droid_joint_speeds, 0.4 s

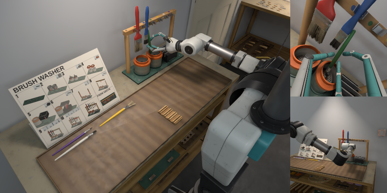R joints 16 57 -12 89 -125 24 -94, 733 -430 151, 94 8 -34, 12 -98 12, 31, tips 0 -22 199, 19 11 199, -19 11 199. Torso joints 384. Base. Camera -30 386 851, 49 -50 -72, -70 -71 2

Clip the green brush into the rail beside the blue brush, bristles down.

[-0.01, 0.00, 0.01, 0.00, 0.00, 0.00, 0.01, 0.90, 0.000, 0.010, -0.001, -0.012, -0.008, -0.001, 0.014, -0.008, -0.001, 0.000, 0.000, 0.000, 0.000]
